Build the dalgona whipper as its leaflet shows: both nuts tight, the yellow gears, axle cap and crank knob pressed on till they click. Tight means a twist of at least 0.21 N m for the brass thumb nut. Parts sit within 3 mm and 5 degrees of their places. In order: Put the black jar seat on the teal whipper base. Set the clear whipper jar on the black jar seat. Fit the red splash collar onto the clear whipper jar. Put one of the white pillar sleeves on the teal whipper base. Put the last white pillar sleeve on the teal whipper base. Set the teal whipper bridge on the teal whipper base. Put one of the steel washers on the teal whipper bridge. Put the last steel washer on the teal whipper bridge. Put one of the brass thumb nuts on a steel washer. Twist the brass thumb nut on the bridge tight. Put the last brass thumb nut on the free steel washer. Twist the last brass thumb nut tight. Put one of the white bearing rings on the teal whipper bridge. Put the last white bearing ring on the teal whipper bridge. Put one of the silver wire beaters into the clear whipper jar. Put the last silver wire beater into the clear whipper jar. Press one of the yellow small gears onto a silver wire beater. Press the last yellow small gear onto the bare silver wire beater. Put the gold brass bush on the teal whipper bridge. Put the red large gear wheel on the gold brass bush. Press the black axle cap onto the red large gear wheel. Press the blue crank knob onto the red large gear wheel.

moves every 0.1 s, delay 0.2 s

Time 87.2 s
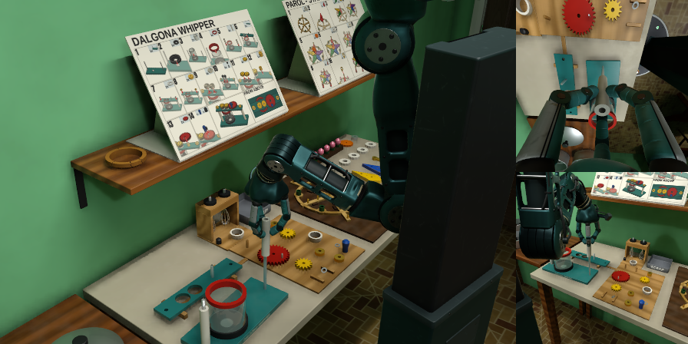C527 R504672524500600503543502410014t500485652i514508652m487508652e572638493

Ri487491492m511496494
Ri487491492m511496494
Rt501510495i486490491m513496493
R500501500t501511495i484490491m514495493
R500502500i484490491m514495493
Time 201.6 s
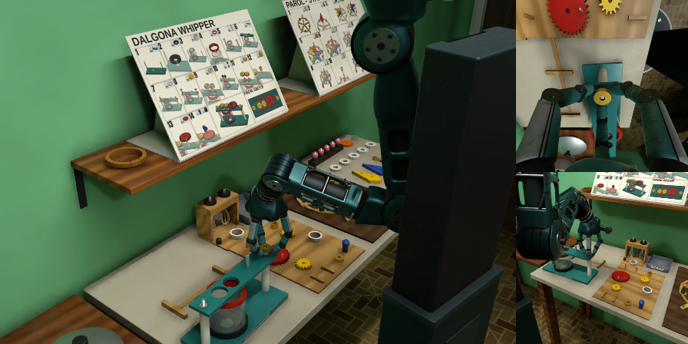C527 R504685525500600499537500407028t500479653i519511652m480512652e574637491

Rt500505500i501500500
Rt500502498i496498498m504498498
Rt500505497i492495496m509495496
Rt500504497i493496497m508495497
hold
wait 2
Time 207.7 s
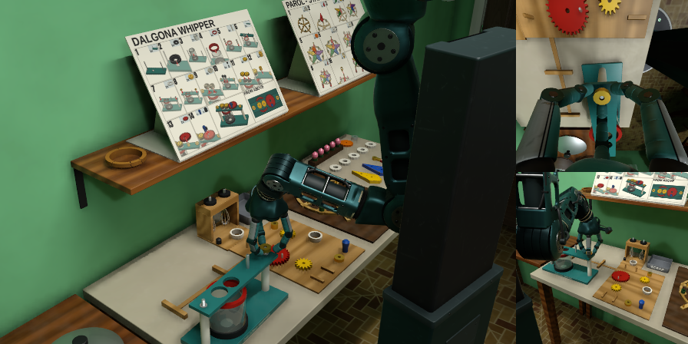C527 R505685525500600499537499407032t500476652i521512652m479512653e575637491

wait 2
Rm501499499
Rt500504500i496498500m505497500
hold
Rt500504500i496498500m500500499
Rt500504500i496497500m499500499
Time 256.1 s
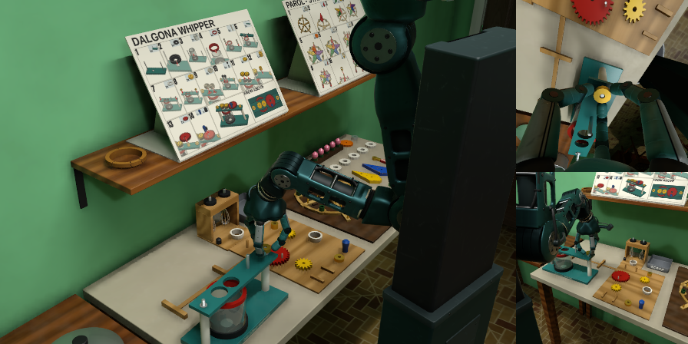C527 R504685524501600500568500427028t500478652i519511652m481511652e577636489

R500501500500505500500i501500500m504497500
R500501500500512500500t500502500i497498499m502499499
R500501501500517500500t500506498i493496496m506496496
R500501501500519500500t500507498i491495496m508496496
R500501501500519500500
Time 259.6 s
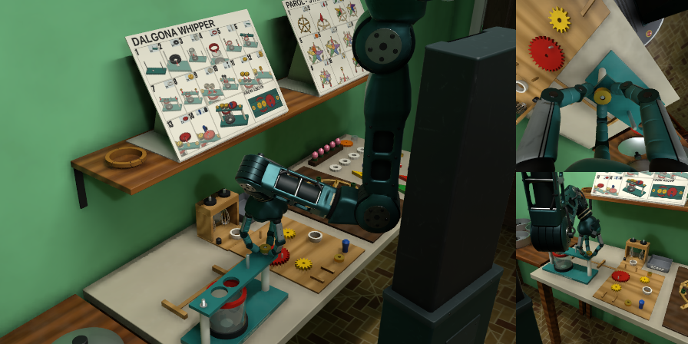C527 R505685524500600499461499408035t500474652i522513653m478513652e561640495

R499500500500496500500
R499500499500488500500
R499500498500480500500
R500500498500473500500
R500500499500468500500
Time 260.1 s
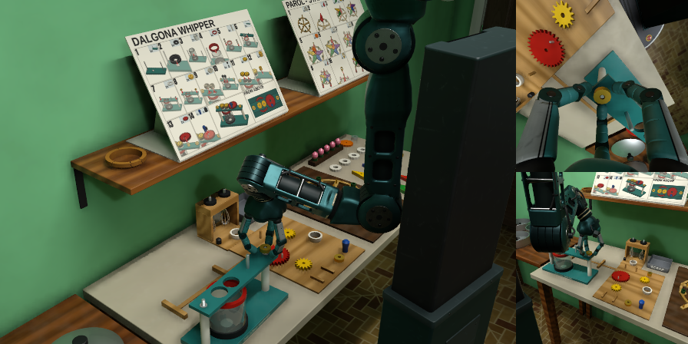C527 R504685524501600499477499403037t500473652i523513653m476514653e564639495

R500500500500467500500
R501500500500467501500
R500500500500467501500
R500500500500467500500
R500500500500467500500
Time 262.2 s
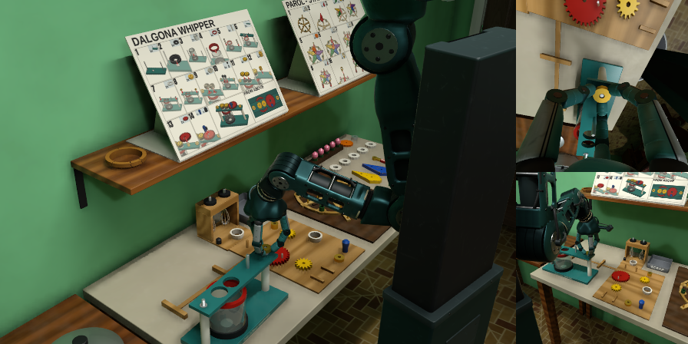C527 R504685524501600500554499416022t500480653i517510653m484509653e576637490

R501500501500519500500t500508497i490494495m510494495
R501500501500519500500t500509496i489493494m512493494
R501500501500519499500
R501500501500520499500t500508496i490494495m511494494
R501500501500520500500t500509496i489493495m512493494
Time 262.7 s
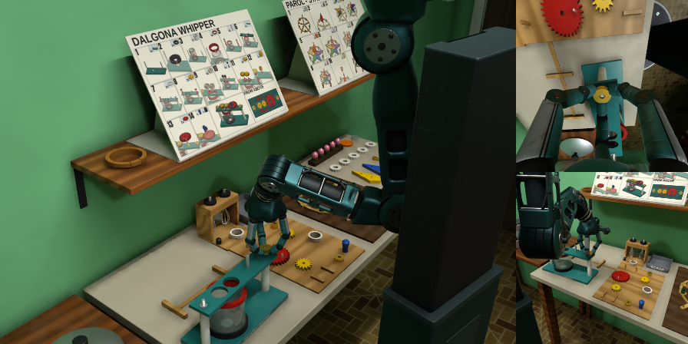C527 R504685524500600499522499402022t500481652i517510652m484509653e571638493

R502500501500519500500
R502500501500519499500
R502500501500519499500
R502499501500519499500
R503500501500519500500
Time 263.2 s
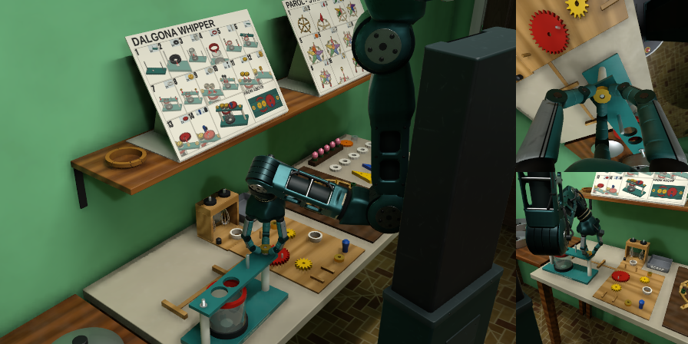C527 R504685524500600499485499401022t500481652i517510653m484509652e565639495

R503500501500516500500
hold
hold
R501500500500500500500
hold
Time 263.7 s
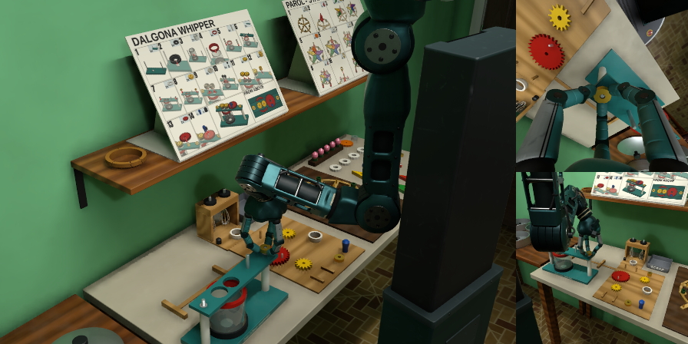C527 R504685524500600499462499408022t500481652i517510653m484509653e561640495

hold
hold
R500500500500500500500
hold
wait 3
Rt500504498i494497497m506496497
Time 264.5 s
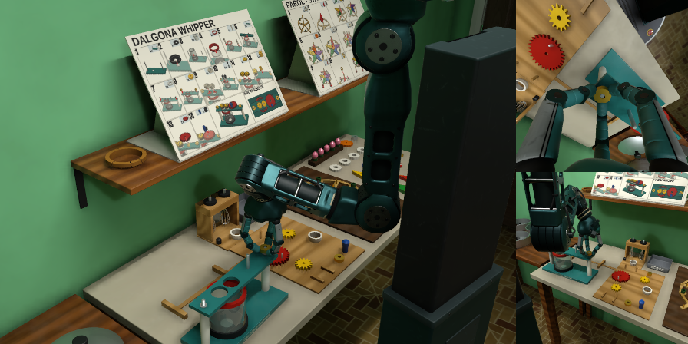C527 R504685524499600500461499408024t500480653i518510653m483510653e561640495

Rt500501500i499500500m500500501
Rt500499500i501500500m499500500
Rt500499500i501501500m499501500
Rt500498499i502501499m498501499
Rt500497500i502501500m498501500
Rt500494500i505503500m494503500
Rt500496500i504502500m495503500
Rt500497500m497502500
hold
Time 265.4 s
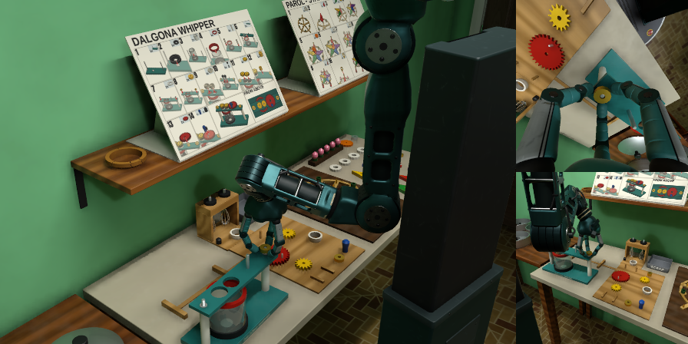C527 R504685524499600500461499408035t500474652i523513653m478513653e561640495

R500500500500496499500
R501501500499488499500
R502501500499479499500
R502500500500472500500
R501500499500468501500
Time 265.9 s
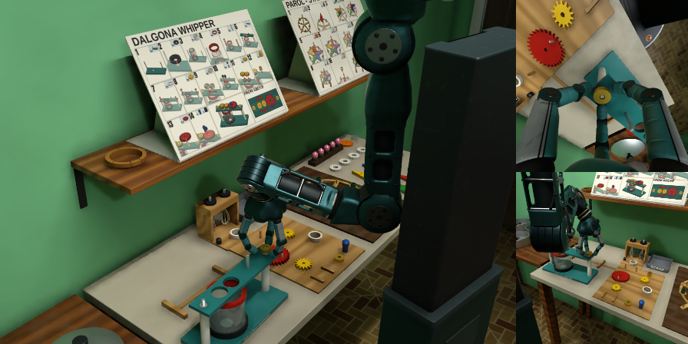C527 R504685524501600499478499403037t500473652i523514653m477513653e564639495

R500500500500466501500
R500500500500467500500
R500500500500467500500
R500500500500467501500
R500500500500467501500
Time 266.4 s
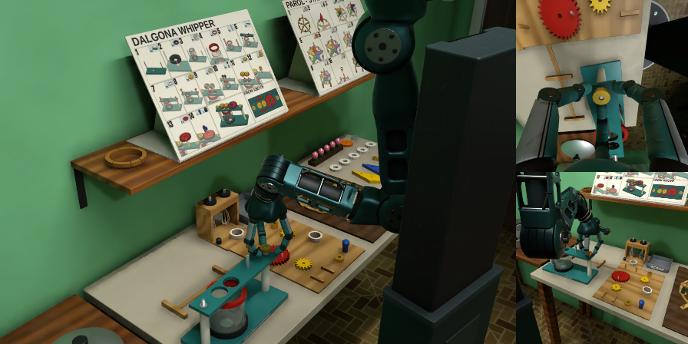C527 R505685524502600499539498408037t500473652i523514653m477513653e574638492

R500499500501474501500
R500499500501488501500
hold
hold
Rt500505500i495497500m505497500
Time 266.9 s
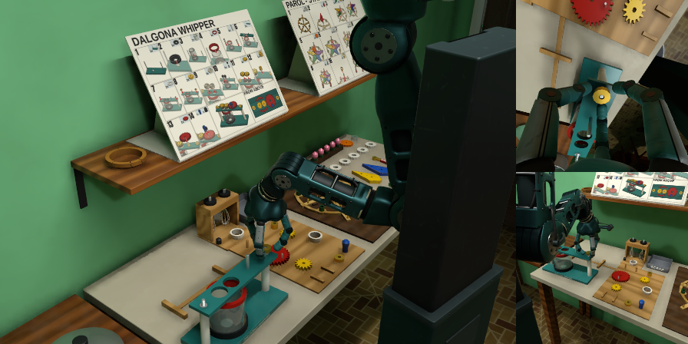C527 R504685524501600501569500427037t500473652i523514653m477513653e578636488

hold
Rt500505500m505497500
Rt500505500i495497500m505497500
Rt500505500i495497500m505497500
Rt500499500i495497500m501499500
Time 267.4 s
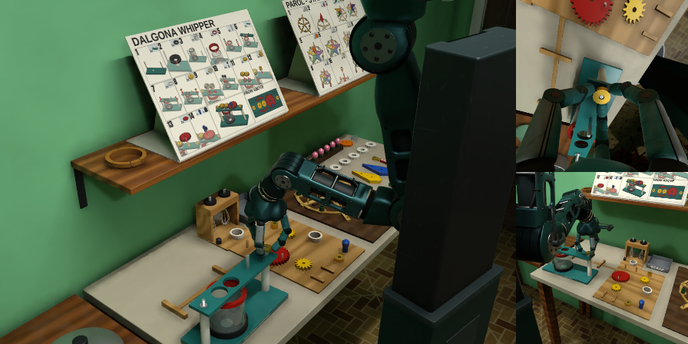C527 R504685524501600500568500427025t500479653i518511653m482510653e578636488

R500501500500504500500t500503498i496498497m505497497
R500501500500511500500t500507497i492495495m509495495
R500501500500517500500
R500500500500519500500
R500500500500519499500m509495496
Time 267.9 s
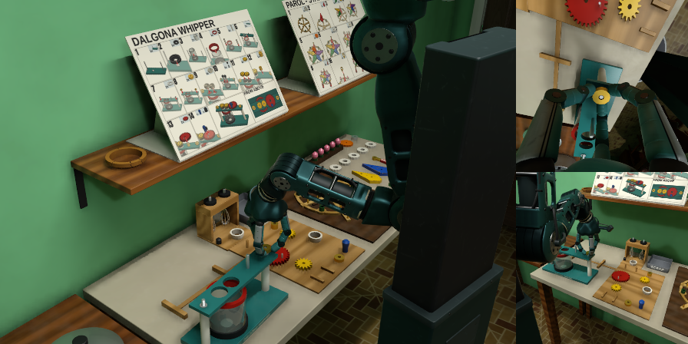C527 R504685524501600500557500418022t500480652i517510652m483510653e577637490

R501500501500519499500
R501500501500519500500
R501500501500519500500m510494495
R501500501500519500500t500507497i491495496m511493495
R501501501500519499500m511493494
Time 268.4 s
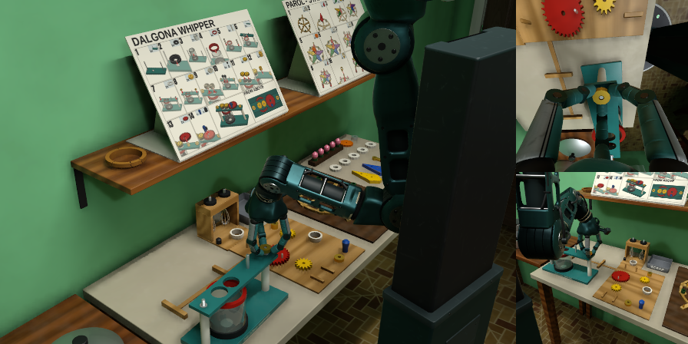C527 R505685524500600500524500403022t500480652i516510652m483510653e573638493

R502500501500519499500t500508496i490494495m512492493
R502500501500519500500m512492494
R502500501500519500500m512492494
R502500501499519499500t500507497m512492494
R502500501499519499500
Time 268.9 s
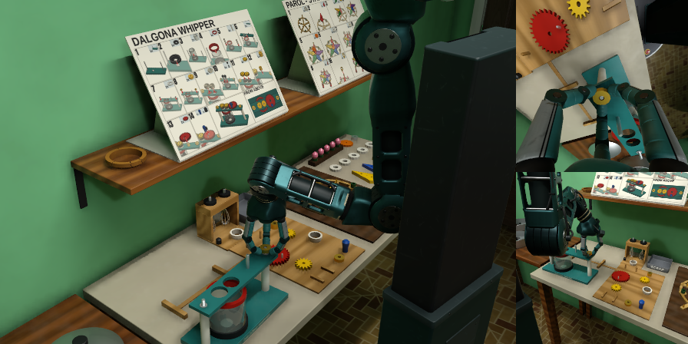C527 R505685524500600500489500401022t500481652i516509652m483510653e567639494

R502500501500519499500
R502500501500515499500
hold
R502500502500502500500
hold
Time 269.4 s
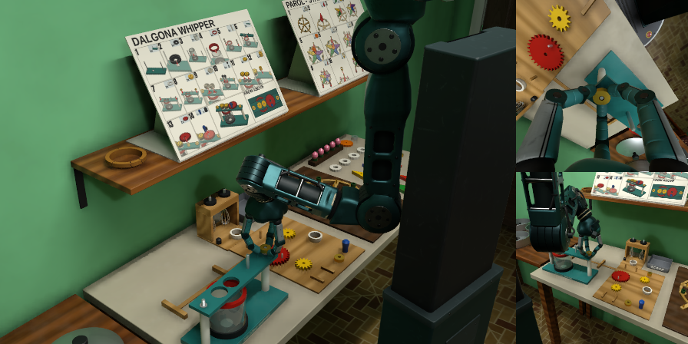C527 R505685524500600499462499408022t500481652i516509652m483510653e562639495

hold
R501500501
hold
R501500501
Ri490496495m513492493
Rt500504498i494497497m508495496
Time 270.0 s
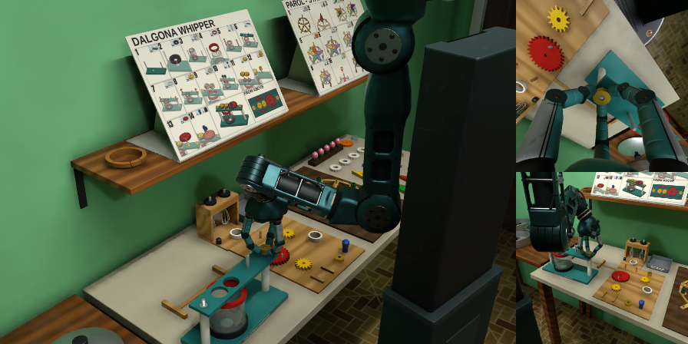C527 R505685524500600499461499408023t500481652i517510652m482510653e562639495

Rt500501500i499500500m501499500
Rt500499500i501500500m499500500
Rt500499500i501501500m499501500
Rt500498500i502501500m499501500
Rt500497500i502501500m498501500
Rt500495500i505503500m495503499
hold
Rt500497500m498501499
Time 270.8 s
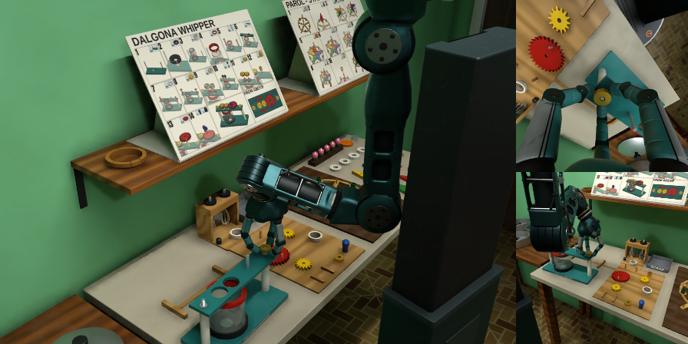C527 R505685524500600499461499408031t500477652i520511652m479512653e562639495

hold
R499500500500497500500
R498499500500489500500
R498499500500481500500t500499500
R500499500500474500500
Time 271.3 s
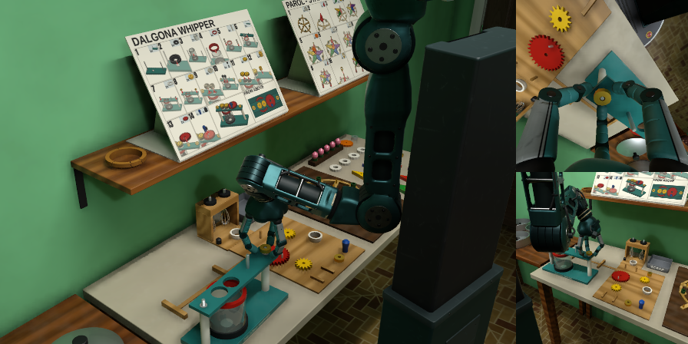C527 R505685524500600499468499405037t500474652i523513652m476514652e562639495

R501500499500469500500
R501500499500467500500
R500500500500467501500
R500500501500467501500
R500500500500467500500
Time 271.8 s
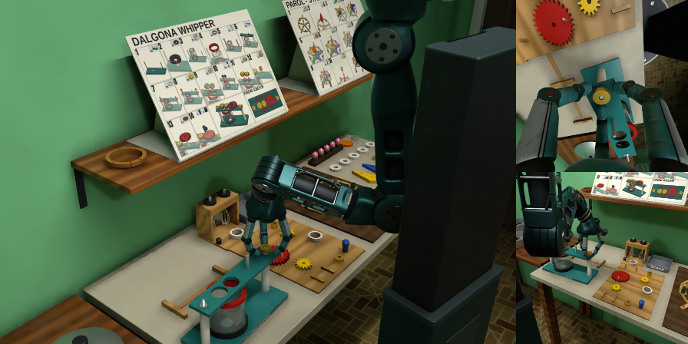C527 R504685524501600499524499403037t500473652i523513652m476514652e572638493

R500500500500467500500
R500500501500472501500
R500500501500484501500
hold
hold
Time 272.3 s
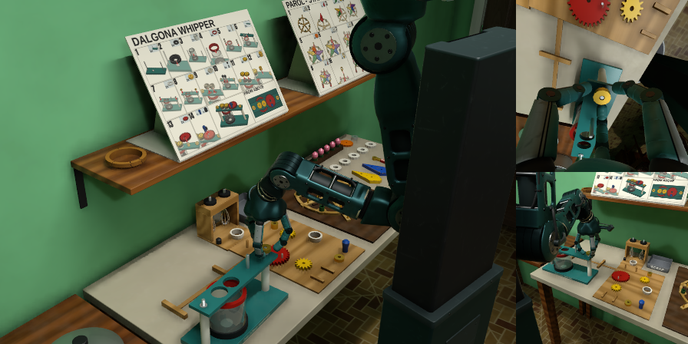C527 R504685524501600500568499427037t500473652i523513652m476514652e577637488

Rt500503500i496498500m503498500
Rt500504500m504498500
Ri496498500m504498500
Rt500504500i496497500m504498500
Rt500504500i496498500m504498500
Rt500504500i496497500m500500501
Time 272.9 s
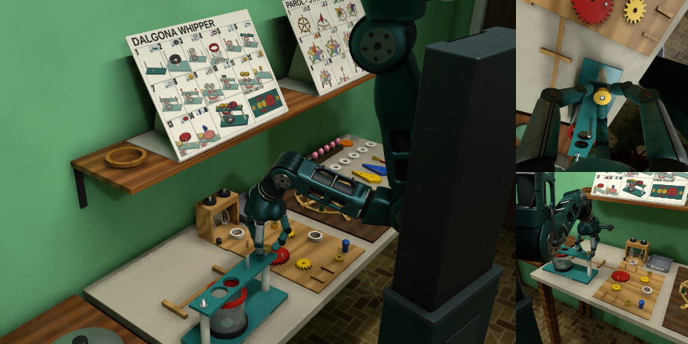C527 R504685524501600500569499427029t500477652i519511652m480512652e577637488

Rt500504501i499500500m499500500
Rt500501499i497498498m504498498
R500500500t500503498i493496496m509495496
Rt500504497i491495496m510494496
R500500500500503500500t500505498
R501500500500510500500
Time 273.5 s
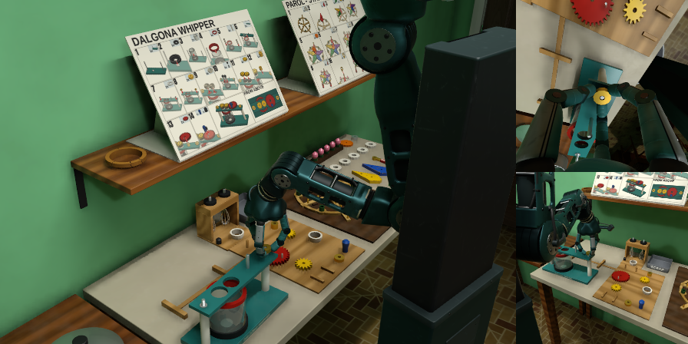C527 R504685524501600500569499427023t500481652i516510652m482510652e577637488

R501500501500517500500
R501500501500519500500
R501500501500519500500t500506498m509495496
R500500501500519499500i491495495m510494495
R500500501500519499500t500506497
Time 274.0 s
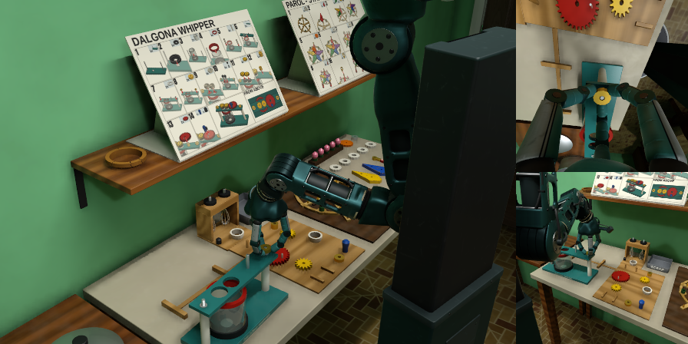C527 R504685524500600499546499411023t500481652i516509652m482510653e575637491

R501500500500519500500t500506497i490495495m511494495
R501500500500519500500t500507497i489494495m512493495
R501499501500519499500
R501499501500519499500
R501500500500519500500t500506497i489494495m512493494
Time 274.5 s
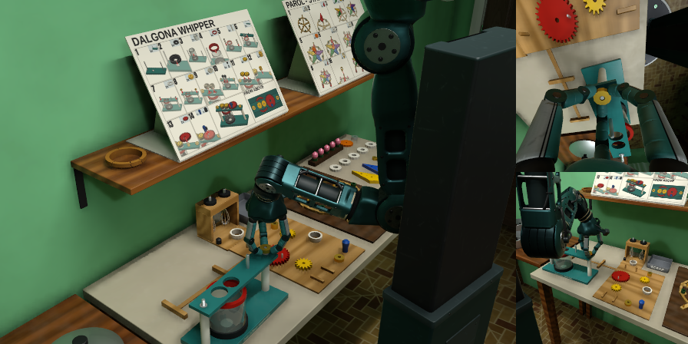C527 R505685524501600499511499401022t500481652i516509652m482510653e570638493

R501500500500519500500
R501500501500519500500
R501500501500519499500
R501500501500519499500
R501499501500516499500
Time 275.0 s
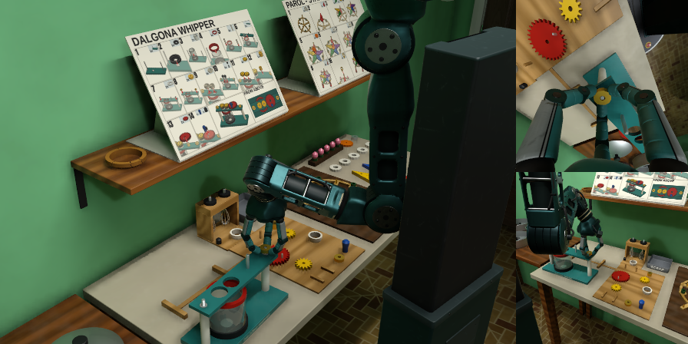C527 R505685524500600499475499403022t500481651i516509652m482510653e564639495

R501499501500509500500
hold
hold
Rt500505498i490495495m510494495
Rt500502499i496498498m504498498
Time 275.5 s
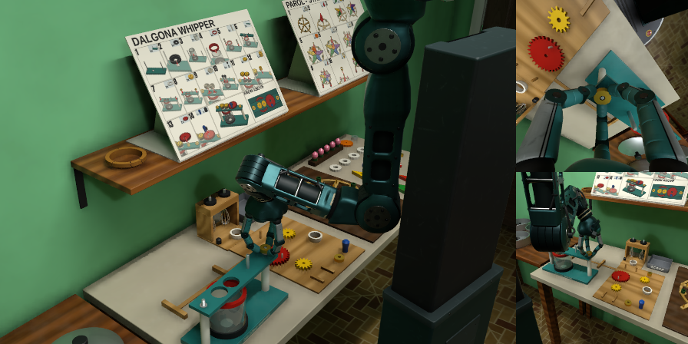C527 R505685524500600499461499408022t500481651i516509652m482510652e561640495

Rt500499500i501500500m499500500
Rt500499500
Rt500498500i501501500m499501500
Rt500497500i502501500m499501500
Rt500495500i504502500m497502500
Ri505503500
Rt500497501
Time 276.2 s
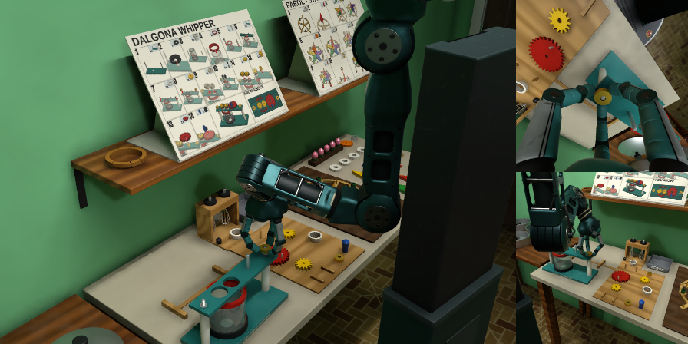C527 R505685525500600499461499408030t500477651i519511653m479512653e561640495

Rt500498501
R500500500500499500500
R499500500500493500500
R498500500500485500500
R499500499500477500500
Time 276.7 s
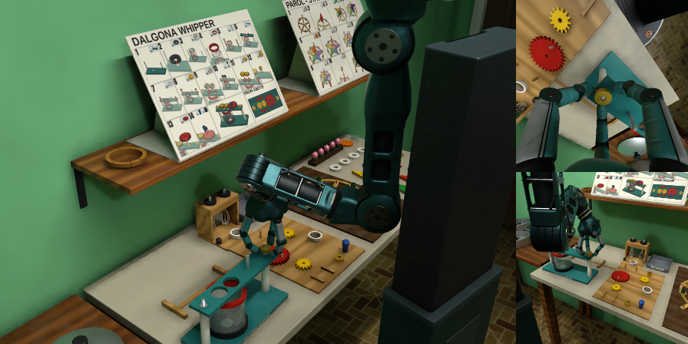C527 R505685525500600499465499406037t500474652i523513653m477513653e562639495

R500500499500471500500
R500499499500467500500
R501499500500466500500
R501500500500467501500
R500501500500467501500
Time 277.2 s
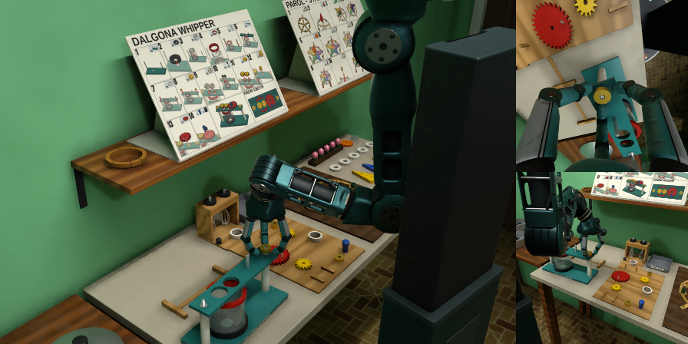C527 R504685524502600499519499402037t500474652i523514653m477513653e570638493

R500500500500467501500
R500500500500468501500
R500500500500479501500
R500500501501491500500
hold
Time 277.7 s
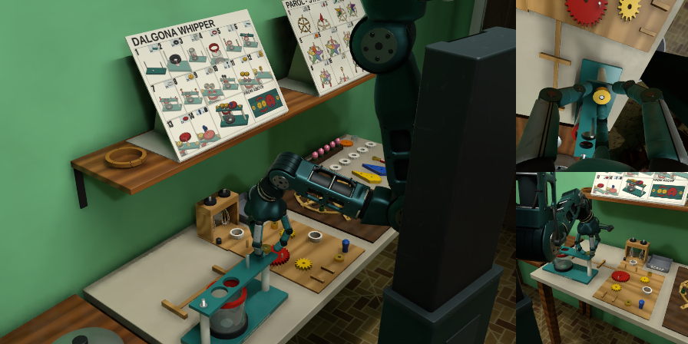C527 R504685524501600500567499426037t500474652i523514653m477513653e577637488

R500500500500500500500t500502500i498499500m503499500
Rt500505500i495497500m505497500
Rm505497500
Rt500505500i495497499m506497499
Rt500505500i495497499m506497499
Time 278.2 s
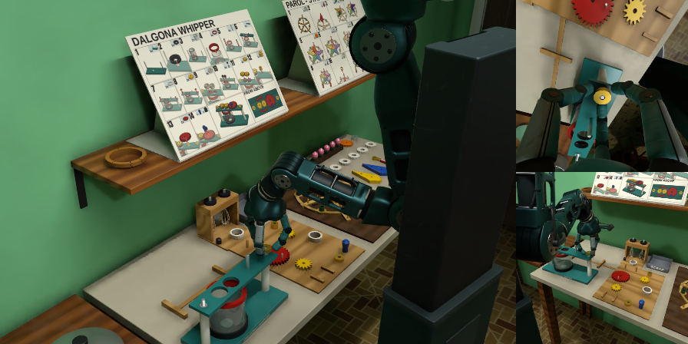C527 R504685524501600500569500427028t500478652i520511653m481511653e577636488

Rt500505500i495497500m501499499
Rt500501499i498499499m503498498
Rt500504498i494497497m508495496
R500500500500501500500t500506497i492495495m511494495
R501500500500507500500
R501500501500514500500m509495496
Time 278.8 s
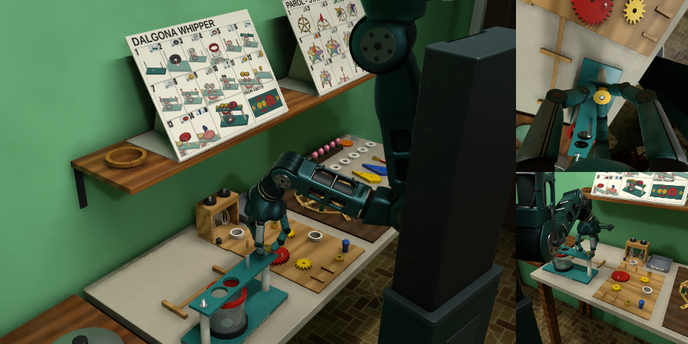C527 R504685524501600500568500427023t500481652i517510652m482510653e577636488

R500500501500518500500i493496497
R500500501500519500500m510494496
R500500502500519500500m509495496
R500500502500519500500m510494495
R500500502500519499500t500506497i491495496m512493495
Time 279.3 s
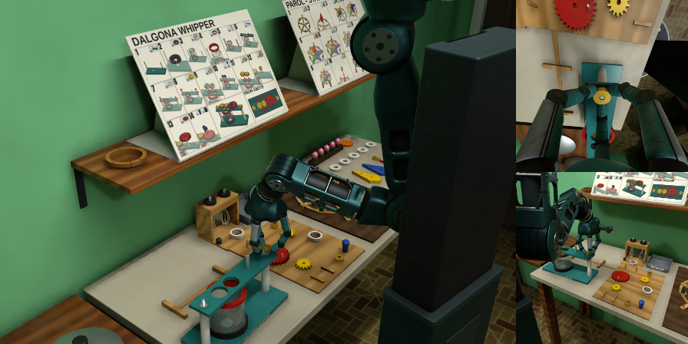C527 R504685524501600500542499409022t500482652i517510652m482510653e575637491

R500500502500519499500t500507497i490495495m513493494
R500500502500519500500i489494495
R500499502500519500500i489495495
R501499502500519500500i489495495
R501499502500519500500i489495495
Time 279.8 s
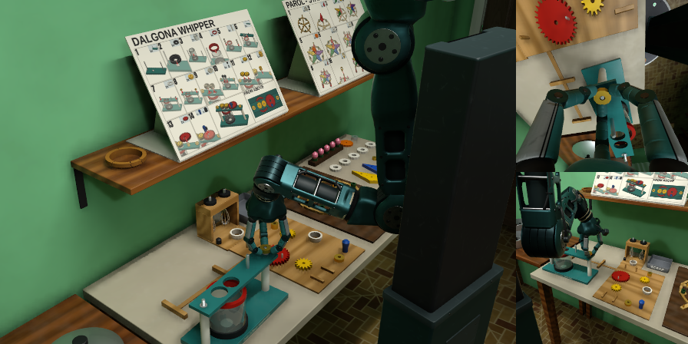C527 R505685524500600499508499400022t500482652i517510652m482510653e569639493

R500499502500519499500
R500499501500519499500
R501499501500519500500i489495495
R501499501500519500500i489495495
R500499501500513499500i489495495
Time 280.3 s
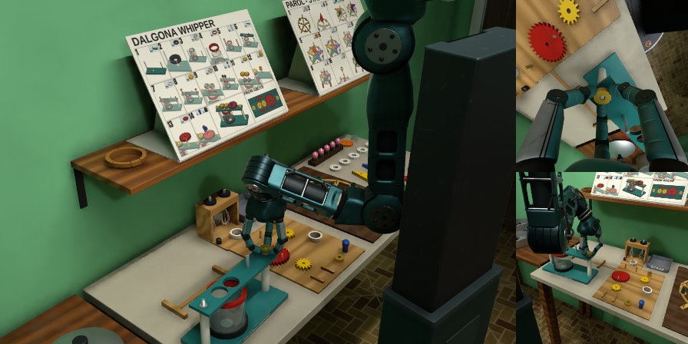C527 R505685524500600499472499404022t500482652i517510652m482510653e564639495

Ri489495495
Ri488495495
Ri488495495
Rt500506498i490496496m511494495
Rt500502499i496498498m505497498
Rt500499500i501500500m499500500
hold
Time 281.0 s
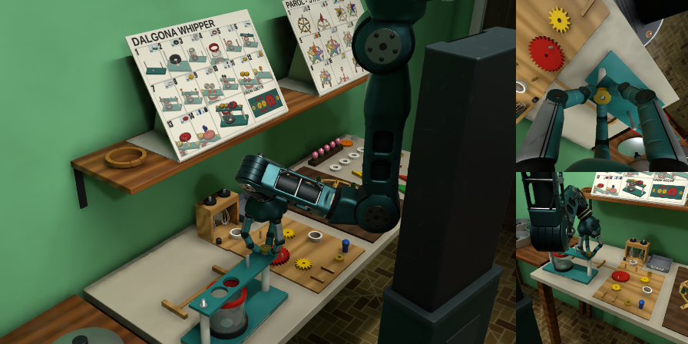C527 R505685524501600499461499408024t500481652i518510653m481511653e561640495

Rt500498500i501501500m499501500
R500500501t500498500i502501500m498501500
Rt500495500i504502499m496502499
Rt500494500i504502499m496502499
Ri503502500
Rt500497500m499501500
